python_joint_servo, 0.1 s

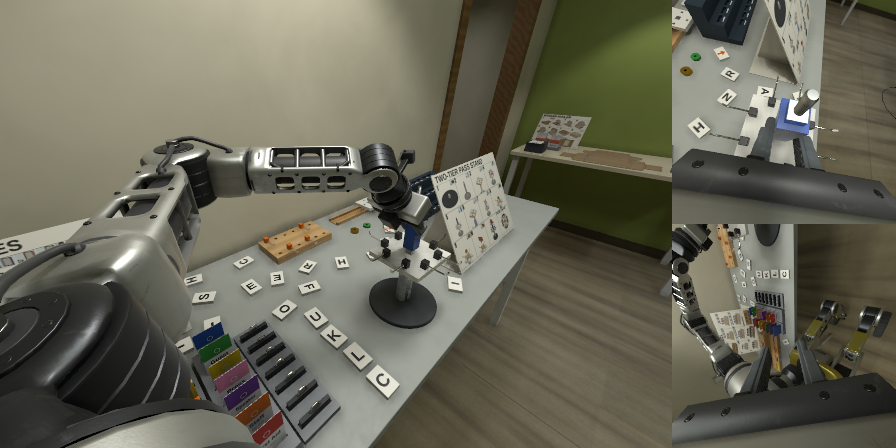R joints 129 63 -104 120 -30 69 39, 304 -107 1132, -17 68 -71, 18 -68 -71, 36. L joints 99 67 -98 105 66 -58 46, 560 330 988, 65 0 -76, 0 -100 0, 25. Torso joints 374. Base. Head 48 29. Camera 101 68 1273, 58 65 -49, 74 -67 0
right.servo_j([2.255, 1.092, -1.808, 2.089, -0.530, 1.210, 0.687])
right.gripper.move(0.036)
left.servo_j([1.736, 1.170, -1.715, 1.826, 1.149, -1.018, 0.800])
left.gripper.move(0.025)
torso.move(0.374)
base.move(0.000, 0.000, 0.000)
head.move(0.839, 0.507)

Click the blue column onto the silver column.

left.servo_j([1.724, 1.170, -1.717, 1.827, 1.138, -1.008, 0.806])
left.gripper.move(0.015)
